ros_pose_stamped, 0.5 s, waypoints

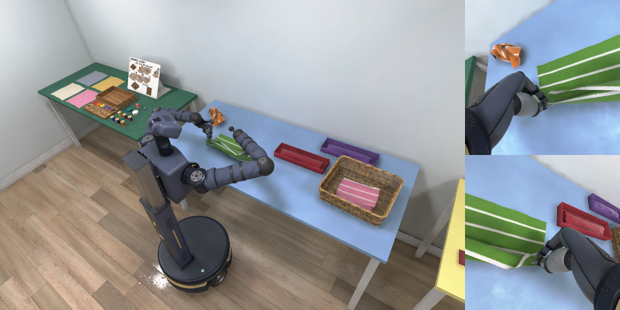R 494 -151 102, -17 13 -98, 96 -19 -19, 0, tips 14 38 125, 17 52 126, 7 44 67, -10 42 60, -21 41 54. L 460 162 99, -15 -15 -98, -91 -36 20, 0, tips 11 -42 124, 17 -52 126, 7 -45 62, -10 -43 56, -22 -42 51. Base. Camera -433 -1072 1336, 48 55 -69, 68 -72 -10
right_pose: {position: {x: 0.4938, y: -0.1509, z: 0.1017}, orientation: {x: -0.771, y: -0.627, z: 0.026, w: 0.104}}
right_gripper: {position: 0.0000}
right_thumb: {thumb_x: 0.0143, thumb_y: 0.0383, thumb_z: 0.1251}
right_index: {index_x: 0.0170, index_y: 0.0521, index_z: 0.1259}
right_middle: {middle_x: 0.0065, middle_y: 0.0436, middle_z: 0.0670}
right_ring: {ring_x: -0.0100, ring_y: 0.0416, ring_z: 0.0598}
right_little: {little_x: -0.0213, little_y: 0.0407, little_z: 0.0538}
left_pose: {position: {x: 0.4604, y: 0.1621, z: 0.0987}, orientation: {x: 0.825, y: -0.555, z: -0.019, w: 0.106}}
left_gripper: {position: 0.0000}
left_thumb: {thumb_x: 0.0107, thumb_y: -0.0418, thumb_z: 0.1244}
left_index: {index_x: 0.0173, index_y: -0.0521, index_z: 0.1258}
left_middle: {middle_x: 0.0065, middle_y: -0.0449, middle_z: 0.0624}
left_ring: {ring_x: -0.0097, ring_y: -0.0426, ring_z: 0.0560}
left_little: {little_x: -0.0220, little_y: -0.0419, little_z: 0.0510}
base: {forward: 0.0000, left: 0.0000, turn_left: 0.000}

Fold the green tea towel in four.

right_pose: {position: {x: 0.5355, y: -0.1484, z: 0.0884}, orientation: {x: -0.756, y: -0.611, z: 0.122, w: 0.201}}
right_thumb: {thumb_x: 0.0151, thumb_y: 0.0475, thumb_z: 0.1230}
right_index: {index_x: 0.0179, index_y: 0.0439, index_z: 0.1234}
right_middle: {middle_x: 0.0065, middle_y: 0.0439, middle_z: 0.0664}
right_ring: {ring_x: -0.0103, ring_y: 0.0418, ring_z: 0.0593}
right_little: {little_x: -0.0214, little_y: 0.0408, little_z: 0.0532}
left_pose: {position: {x: 0.5039, y: 0.1680, z: 0.0864}, orientation: {x: 0.812, y: -0.533, z: -0.102, w: 0.214}}
left_thumb: {thumb_x: 0.0163, thumb_y: -0.0552, thumb_z: 0.1201}
left_index: {index_x: 0.0192, index_y: -0.0389, index_z: 0.1216}
left_middle: {middle_x: 0.0065, middle_y: -0.0446, middle_z: 0.0631}
left_ring: {ring_x: -0.0098, ring_y: -0.0428, ring_z: 0.0557}
left_little: {little_x: -0.0216, little_y: -0.0418, little_z: 0.0511}
